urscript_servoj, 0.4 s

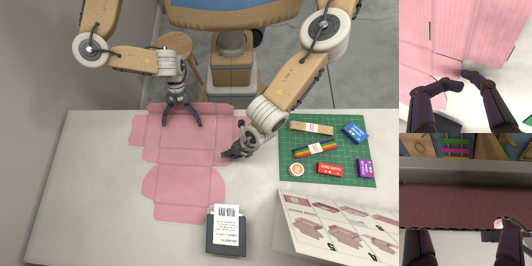R joints 69 24 -117 116 -64 -68 88, 354 -190 815, 58 1 -82, -1 100 0, 126, tips 0 -75 145, 0 75 147. L joints 76 -9 -112 35 -53 13 67, 479 29 814, 7 -25 -97, -26 93 -26, 0, tips 0 -1 146, 0 -11 108. Torso joints 552. Base. Camera 659 20 1573, -33 -16 -93, -8 99 -15
servoj([1.2042, 0.4155, -2.0390, 2.0252, -1.1090, -1.1953, 1.5297]) # right
rq_move(0) # right
set_thumb([0.000, -0.075, 0.145]) # right
set_index([0.000, 0.075, 0.147]) # right
servoj([1.3290, -0.1604, -1.9586, 0.6189, -0.9183, 0.2306, 1.1709]) # left
rq_move(255) # left
set_thumb([0.000, -0.001, 0.146]) # left
set_index([0.000, -0.011, 0.108]) # left
set_torso([0.552])
set_base([0.000, 0.000, 0.0000])

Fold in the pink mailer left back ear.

servoj([1.2059, 0.4127, -2.0554, 2.0158, -1.0758, -1.1881, 1.5066]) # right
rq_move(16) # right
set_thumb([0.000, -0.072, 0.148]) # right
set_index([0.000, 0.071, 0.148]) # right
servoj([1.3249, -0.1829, -1.9687, 0.5887, -0.9172, 0.2431, 1.1708]) # left
set_thumb([0.000, 0.001, 0.146]) # left
set_index([0.000, -0.011, 0.109]) # left
